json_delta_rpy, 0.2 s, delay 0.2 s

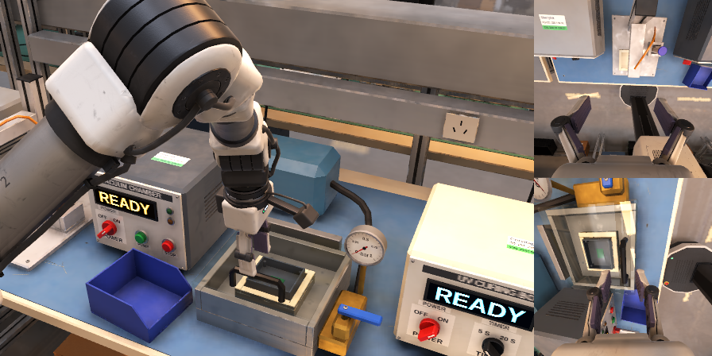R 512 -420 1027, 18 0 -98, -98 0 -18, 40. L 564 247 1255, 0 0 -100, 0 -100 0, 96. Camera -125 -727 1586, 79 35 -51, 42 -91 1

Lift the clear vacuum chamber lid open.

{"right": {"position": {"x": 1.0, "y": -0.3, "z": -7.9}}}
